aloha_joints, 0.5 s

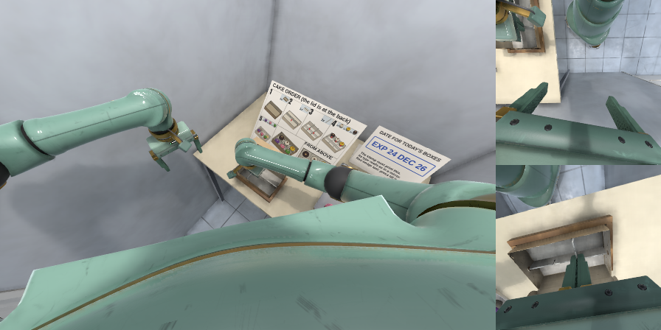R joints 32 13 -62 79 56 -105 139, 403 -101 64, 12 -15 -98, 78 63 0, 1. L joints 73 35 -89 102 107 -100 123, 412 140 246, -5 -2 -100, -42 91 0, 110. Torso joints 520. Base. Camera 85 -13 720, 47 -10 -87, -20 -98 0
[1.271, 0.611, -1.558, 1.773, 1.870, -1.752, 2.145, 1.00, 0.554, 0.235, -1.086, 1.380, 0.971, -1.838, 2.422, 0.01, 0.520, 0.000, 0.000, 0.000]

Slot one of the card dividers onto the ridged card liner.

[1.271, 0.611, -1.558, 1.773, 1.870, -1.752, 2.146, 1.00, 0.556, 0.233, -1.053, 1.255, 1.008, -1.668, 2.252, 0.00, 0.520, 0.000, 0.000, 0.000]
